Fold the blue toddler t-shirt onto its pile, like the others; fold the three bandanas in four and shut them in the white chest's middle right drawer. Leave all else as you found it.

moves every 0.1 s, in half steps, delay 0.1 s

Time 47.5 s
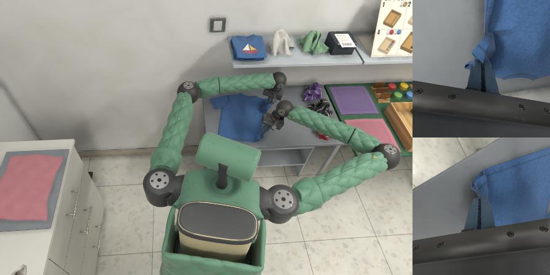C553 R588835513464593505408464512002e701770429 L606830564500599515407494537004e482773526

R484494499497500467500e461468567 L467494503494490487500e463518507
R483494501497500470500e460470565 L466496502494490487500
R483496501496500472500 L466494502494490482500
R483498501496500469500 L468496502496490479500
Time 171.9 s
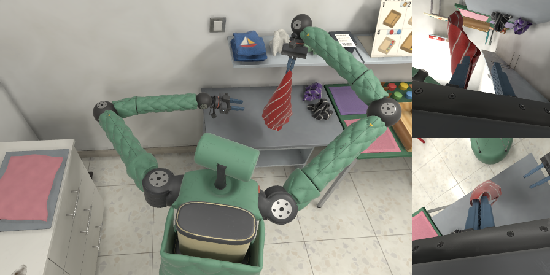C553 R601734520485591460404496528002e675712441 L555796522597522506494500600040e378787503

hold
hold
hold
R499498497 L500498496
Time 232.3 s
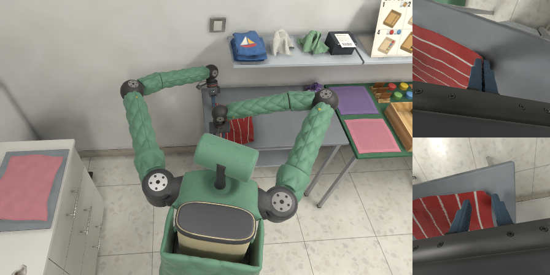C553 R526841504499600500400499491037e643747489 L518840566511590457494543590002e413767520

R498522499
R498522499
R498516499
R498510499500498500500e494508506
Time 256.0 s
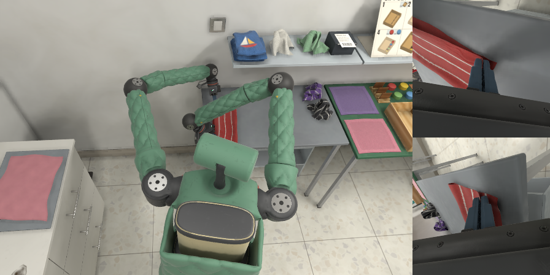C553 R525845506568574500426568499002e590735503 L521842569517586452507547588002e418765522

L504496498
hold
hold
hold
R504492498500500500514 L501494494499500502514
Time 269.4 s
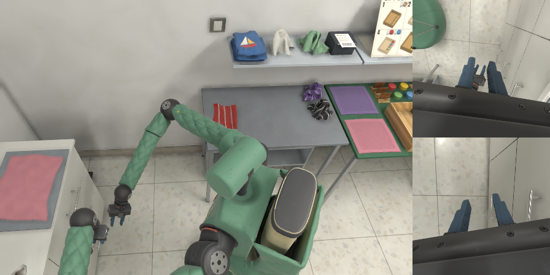C553 R388904402471583453415455472039e462801524 L401812349501600499400501506023e417751227

R510484438465486507500e493516489
R501478442465488511500e492520486
R491474445464494516500e492520486
R482470449464500520500e492520486
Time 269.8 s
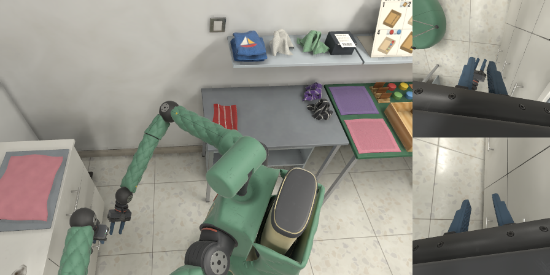C553 R389900389472567431421443476039e460803522 L401812349501600499400501506023e417751227

R473470460466506524500e496526488
R461470471472512527500e499534490
R453474485478520529500e502544489
R447482498483526527500e504546490
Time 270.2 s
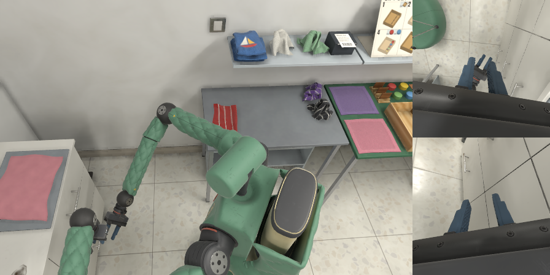C553 R381895381457544421433426495039e457803519 L401812349501600499400501506023e417751227

R438490516489534529500e502542489
R437498529497536528500e498536487
R443508543506538525500e497530486
R448516555513540520500e497526486
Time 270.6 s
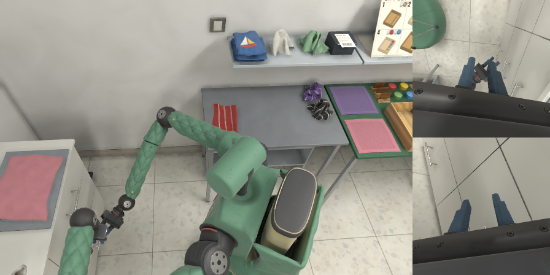C553 R367894385432529432450414513039e457808517 L401812349501600499400501506023e417751227

R455524562518540516500e495522485
R466530563523538512500e493520484
R473534566526536507500e493518484
R482534564527532502500e493516484
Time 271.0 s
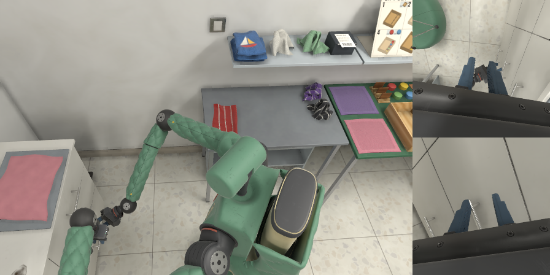C553 R358901399413529459463408512039e456812515 L401812349501600499400501506023e417751227

R489532559525528501500e492514483
R496530556524524499500e494514487
R499524547523520498500e494512487
R503520537519516495500e496510491
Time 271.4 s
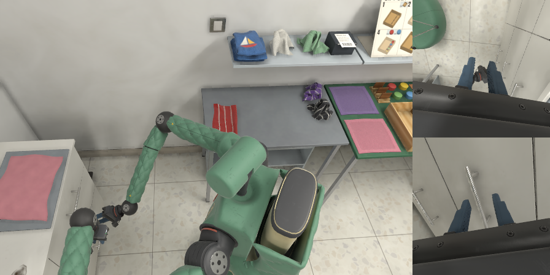C553 R355908411408535482464407501039e455814513 L401812349501600499400501506023e417751227

R505514526514512497500e496510491
R504508517508508498500e496510491
R502502508e497506493
hold
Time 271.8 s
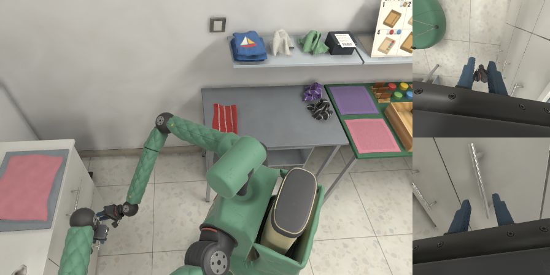C553 R356912417408538493462408496039e455815512 L401812349501600499400501506023e417751227

hold
R501496498500500500503 Le494490506
R494498499
R484502499500500500493
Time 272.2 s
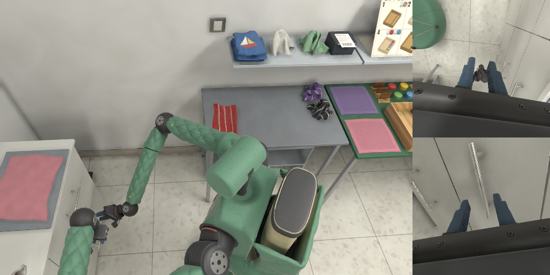C553 R356911417408538493462408495042e455815512 L401811349501600499400501506023e417751227

R475508499
R467508496500500500490
R466510498
R466510498
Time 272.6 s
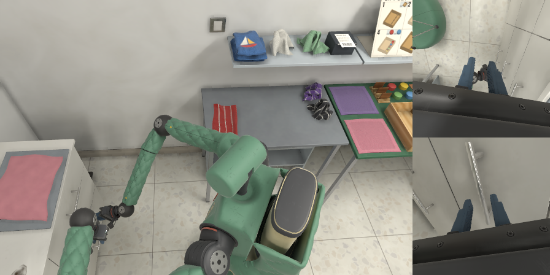C553 R349914416408538493462408495032e453815509 L401812349501600499400501506023e417750227

R466512498
R469512497
R473510498
R482506498500500500503
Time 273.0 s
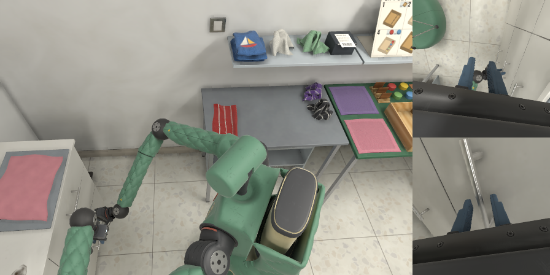C553 R342917416408538493462408495032e451818504 L401812349501600499400501506023e417750227

R493502500
R499496502
R501496503502500501496
hold
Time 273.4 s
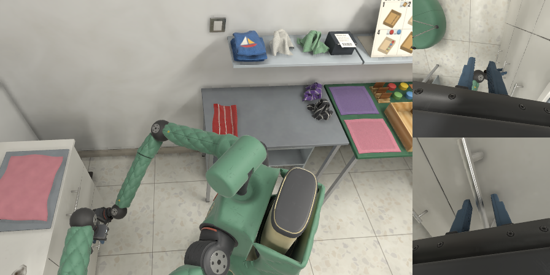C553 R340918415408539493462408495035e450819502 L401812349501600499400501506023e417750227

hold
hold
hold
R503496499500500500470
hold
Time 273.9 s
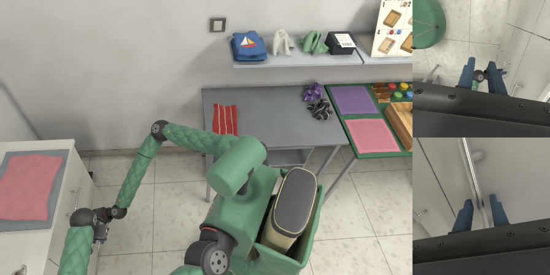C553 R340918416408538493462408495030e450818502 L401812349501600499400501506023e417750227

hold
hold
R500494500500500500500
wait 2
R503494499
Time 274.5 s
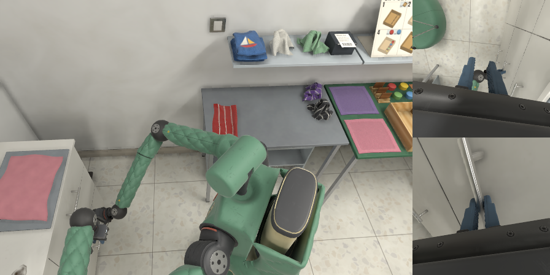C553 R340918415408539494461408496012e450818502 L401812349501600499400501506023e417750227

R507494500
R515494502
R524494503
R531494503
R541494502
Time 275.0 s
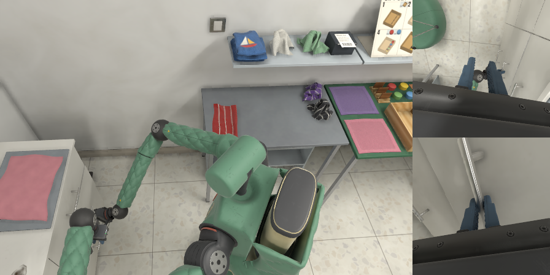C553 R342918416408539494462408496012e450818503 L401812349501600499400501506023e417750227

R546494502
R547494503
R549494504
R553494505
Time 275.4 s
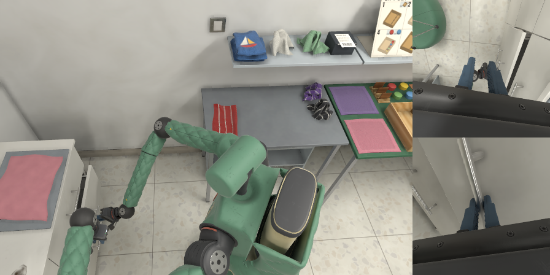C553 R351918416408539494462408496012e453819507 L402812349501600499400501506023e417750227

R555494506
R553494505
R555494506
R555494506
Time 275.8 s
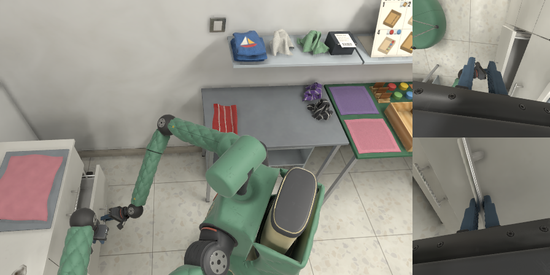C553 R363918417408539494461408496012e457819512 L401812349501600499400501506023e417750227

R558494505
R556494504
R555494506
R555494506
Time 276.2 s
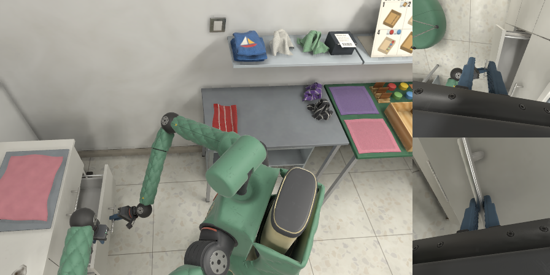C553 R375918418408539494461408495012e462820517 L401812349501600499400501506023e417750227

R555494506
R551494505
R542494505
R533494504
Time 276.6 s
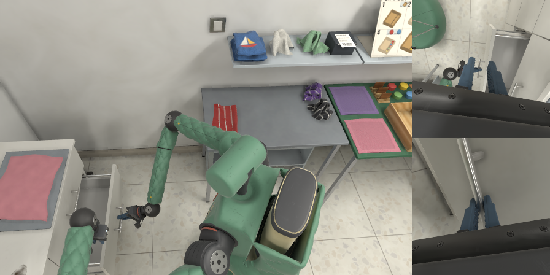C553 R386918419408539494461408495012e466821521 L402812349501600499400501506023e417750227

R521494504
hold
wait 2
R505494503
R511494502
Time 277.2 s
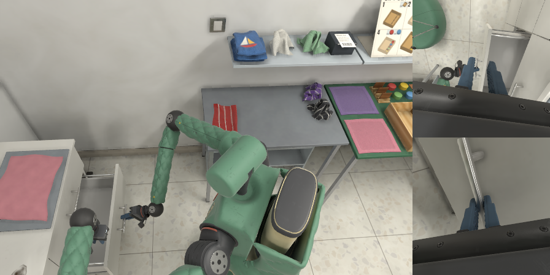C553 R389918419408539494461408496012e468822523 L401812349501600499400501506023e417750227

R514494504
R515494502
R515494502
R515494502
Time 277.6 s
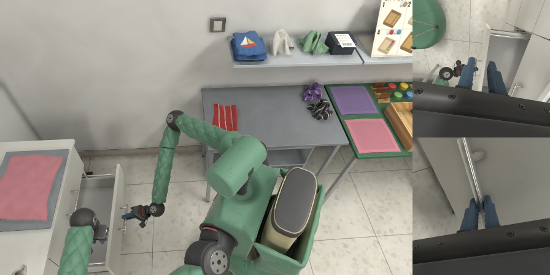C553 R391918419408539493461408496012e468822524 L401812349501600499400501506023e417750227

R515494502
R512494503
R515494502
R515494502
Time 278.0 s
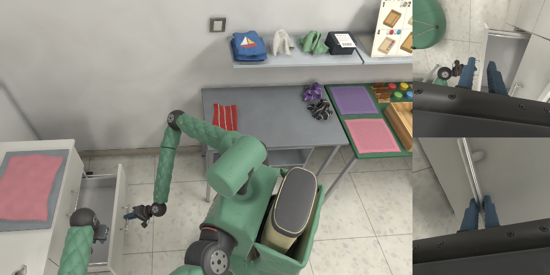C553 R394918419408539493461408496012e469823524 L401812349501600499400501506023e417750227

R515494502
R515494502
R515494502
R515494502
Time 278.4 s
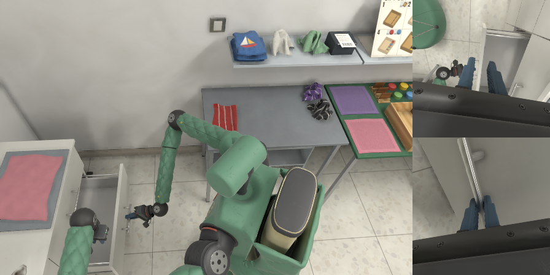C553 R396918420408539494461408496012e470823525 L401812349501600499400501506023e417750227

R515494502
R515494502
R517494503
R517494503
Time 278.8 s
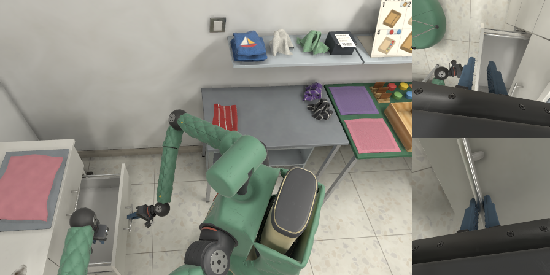C553 R399918420408539494461408496012e471824526 L401812349501600499400501506023e417750227

R515494502
R515494502
R515494502
R515494502
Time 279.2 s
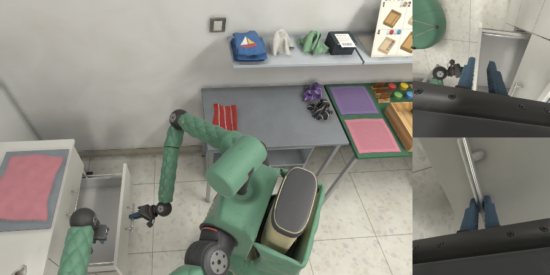C553 R401918420408539494461408496012e472824527 L401812349501600499400501506023e417750227

R515494502
R515494502
R515494502
R515494502
